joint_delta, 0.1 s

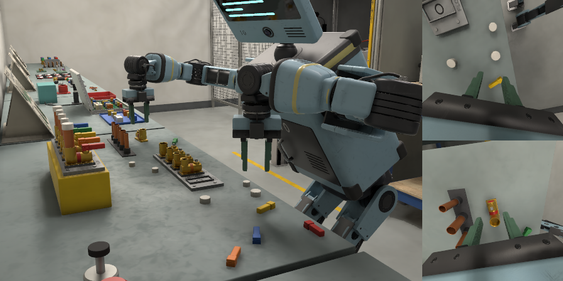R joints 127 74 -84 99 -87 100 -72, 483 -461 79, 0 -1 -100, -99 -13 0, 45. L joints 138 63 -91 131 -76 95 -50, 385 261 91, 0 0 -100, -87 49 0, 41. Torso joints 336. Base. Camera 877 1118 408, -39 -89 -25, -91 40 -1

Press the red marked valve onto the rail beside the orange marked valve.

L492547510507497514373498 B500500500
